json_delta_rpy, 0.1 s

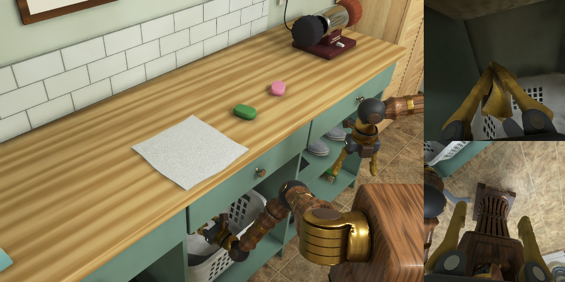R 358 65 839, 0 0 -100, 0 -100 0, 100. L 453 541 539, 70 71 11, 71 -70 7, 4. Camera -526 487 1626, 79 0 -61, 1 -100 1

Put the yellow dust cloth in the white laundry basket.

{"left": {"position": {"x": 13.7, "y": 5.1, "z": -1.3}, "rotation": {"roll": 2.2, "pitch": -1.4, "yaw": -3.3}, "grip": 0.00}}
